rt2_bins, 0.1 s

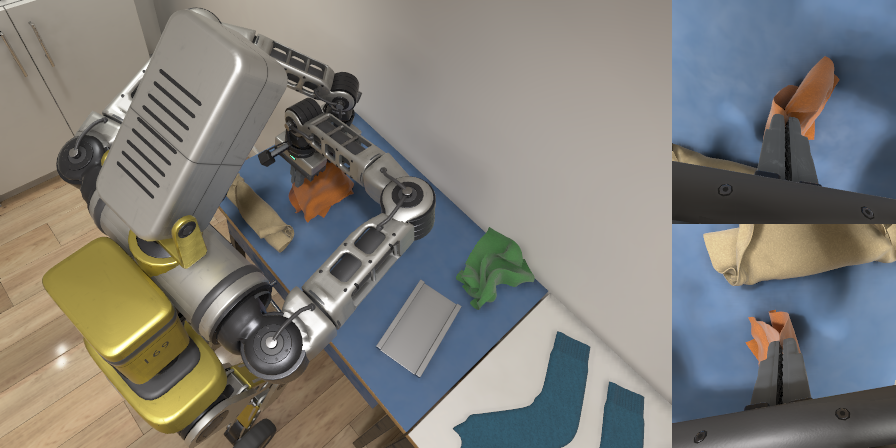R 393 69 924, 0 4 -100, 0 100 4, 2. L 501 68 924, 0 4 -100, 0 -100 -4, 2. Base. Camera -84 -361 1789, 45 28 -85, 67 -73 11

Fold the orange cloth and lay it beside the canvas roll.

0 128 135 123 129 128 128 255 128 135 123 129 128 128 255 128 128 128
